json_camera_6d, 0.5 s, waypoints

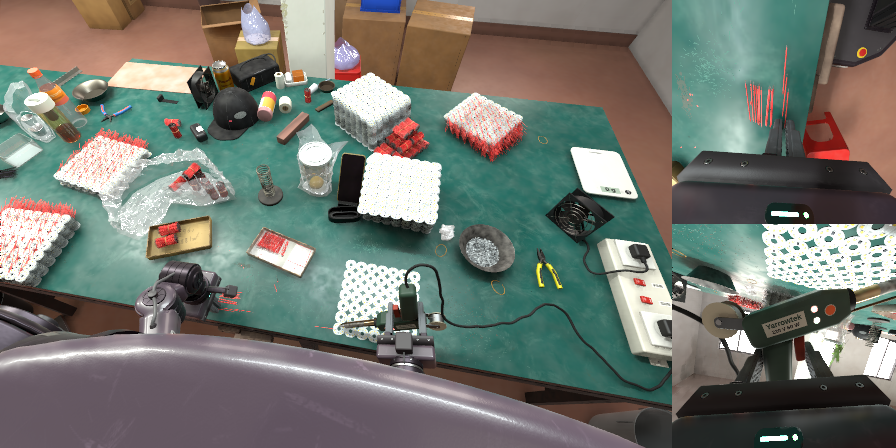R 156 190 676, 15 -70 70, -95 9 29, 54. L -325 223 810, -1 52 85, -17 84 -52, 5. Base. Head 12 58. Camera 1567, 0 -53 -85
{"right": {"position": [0.156, 0.190, 0.676], "rotation": [0.267, 0.712, 0.649, -0.951, 0.089, 0.295], "gripper": 0.054}, "left": {"position": [-0.325, 0.223, 0.810], "rotation": [0.986, 0.144, -0.083, -0.166, 0.839, -0.518], "gripper": 0.005}, "base": [0.000, 0.000, 0.000], "head": [0.210, 1.011]}

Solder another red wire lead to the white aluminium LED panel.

{"right": {"position": [0.156, 0.190, 0.676], "rotation": [0.269, 0.711, 0.650, -0.951, 0.089, 0.296], "gripper": 0.044}, "left": {"position": [-0.320, 0.225, 0.812], "rotation": [0.986, 0.142, -0.085, -0.165, 0.840, -0.517], "gripper": 0.007}, "base": [0.000, 0.000, 0.000], "head": [0.208, 1.010]}
